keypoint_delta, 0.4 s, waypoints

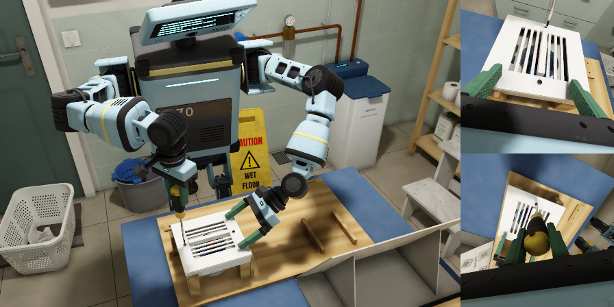R -157 694 776, 0 100 1, -80 0 61, 32. L -14 857 815, -81 53 -26, -30 0 95, 109. Base. Camera 988, -2 59 81, 100 3 0

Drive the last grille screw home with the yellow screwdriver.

R496501499478501539523501463 L500505501501503500501504500 B500500500
